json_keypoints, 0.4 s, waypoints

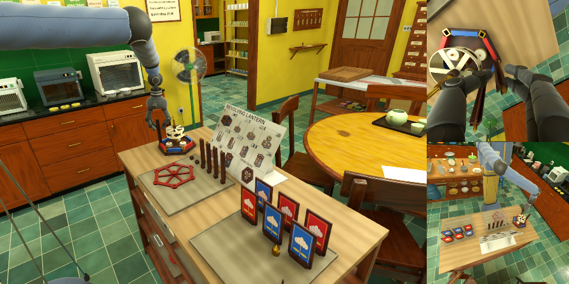R 819 140 138, -7 4 -100, -79 61 8, 21, tips 0 -22 176, 15 22 178, -15 21 177. Base. Camera 307 -1088 679, 52 72 -45, 80 -60 -5
{"arm": {"points": [826.9, 135.3, 257.7, 835.2, 127.5, 136.5, 802.8, 152.7, 139.6], "thumb": [0.0, -22.3, 176.2], "index": [15.2, 21.6, 178.2], "middle": [-15.2, 21.2, 177.5]}, "base": [0.0, 0.0, 0.000]}

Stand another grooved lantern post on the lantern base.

{"arm": {"points": [827.7, 135.8, 291.3, 836.2, 127.8, 170.0, 803.2, 153.4, 173.2], "thumb": [0.0, -22.2, 176.2], "index": [15.2, 22.0, 178.1], "middle": [-15.2, 21.2, 178.5]}}
